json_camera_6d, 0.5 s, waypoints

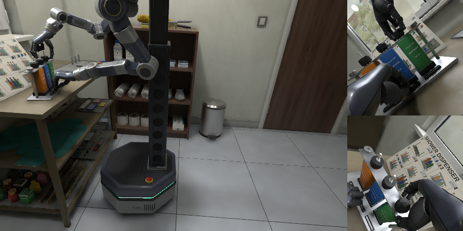R -705 -320 1159, -5 89 46, -78 25 -57, 46, tips 15 16 124, 24 77 125, 6 77 125, -10 40 61, -22 40 54. L -632 -157 1160, -62 70 35, 78 55 28, 0, tips 14 -48 122, 21 -55 126, 3 -51 126, -13 -47 122, -28 -49 109. Base. Camera 1199, 5 -89 -45
{"right": {"position": [-0.705, -0.320, 1.159], "rotation": [0.621, 0.385, -0.683, -0.782, 0.251, -0.570], "gripper": 0.046, "thumb": [0.015, 0.016, 0.124], "index": [0.024, 0.077, 0.125], "middle": [0.006, 0.077, 0.125], "ring": [-0.010, 0.040, 0.061], "little": [-0.022, 0.040, 0.054]}, "left": {"position": [-0.632, -0.157, 1.160], "rotation": [0.000, -0.449, 0.893, 0.784, 0.554, 0.279], "gripper": 0.000, "thumb": [0.014, -0.048, 0.122], "index": [0.021, -0.055, 0.126], "middle": [0.003, -0.051, 0.126], "ring": [-0.013, -0.047, 0.122], "little": [-0.028, -0.049, 0.109]}, "base": [0.000, 0.000, 0.000]}

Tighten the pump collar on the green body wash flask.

{"right": {"position": [-0.706, -0.321, 1.159], "rotation": [0.995, 0.012, 0.100, 0.084, 0.451, -0.888], "gripper": 0.047, "thumb": [0.015, 0.016, 0.124], "index": [0.024, 0.077, 0.125], "middle": [0.006, 0.077, 0.125], "ring": [-0.010, 0.040, 0.065], "little": [-0.021, 0.038, 0.059]}, "left": {"position": [-0.635, -0.152, 1.160], "rotation": [-0.005, -0.448, 0.894, 0.787, 0.550, 0.280], "gripper": 0.000, "thumb": [0.015, -0.049, 0.122], "index": [0.021, -0.050, 0.124], "middle": [0.004, -0.048, 0.124], "ring": [-0.013, -0.047, 0.122], "little": [-0.027, -0.049, 0.109]}, "base": [0.000, 0.000, 0.000]}
